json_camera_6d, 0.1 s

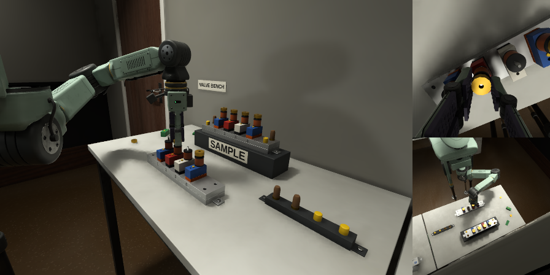R -90 2 643, -2 95 32, 21 31 -93, 24. Base. Camera 1175, 1 -95 -32
{"arm": {"position": [-0.090, 0.002, 0.643], "rotation": [0.977, -0.053, 0.206, 0.212, 0.313, -0.926], "gripper": 0.024}, "base": [0.000, 0.000, 0.000]}

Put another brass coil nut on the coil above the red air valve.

{"arm": {"position": [-0.090, 0.006, 0.646], "rotation": [0.981, 0.076, -0.179, -0.194, 0.309, -0.931], "gripper": 0.038}, "base": [0.000, 0.000, 0.000]}
